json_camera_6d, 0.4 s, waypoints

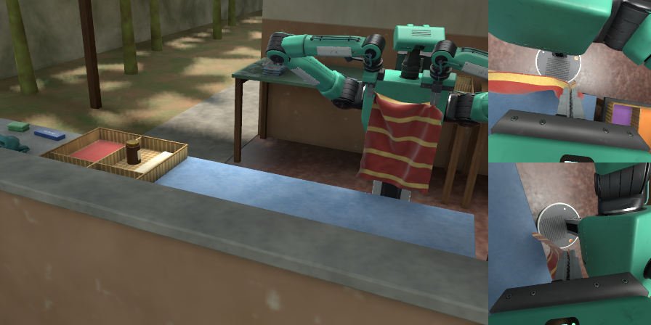R 485 -266 1807, 14 67 73, 37 -72 59, 2. L 697 -224 1725, 14 67 73, 92 19 -35, 3. Base. Camera 903, 2 -91 -41
{"right": {"position": [0.485, -0.266, 1.807], "rotation": [-0.919, -0.185, 0.349, 0.369, -0.718, 0.591], "gripper": 0.002}, "left": {"position": [0.697, -0.224, 1.725], "rotation": [0.373, -0.716, 0.590, 0.917, 0.188, -0.353], "gripper": 0.003}, "base": [0.000, 0.000, 0.000]}

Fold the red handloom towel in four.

{"right": {"position": [0.484, -0.266, 1.807], "rotation": [-0.918, -0.185, 0.350, 0.369, -0.718, 0.590], "gripper": 0.003}, "left": {"position": [0.696, -0.224, 1.725], "rotation": [0.375, -0.716, 0.589, 0.916, 0.188, -0.354], "gripper": 0.003}, "base": [-0.009, -0.109, -0.001]}
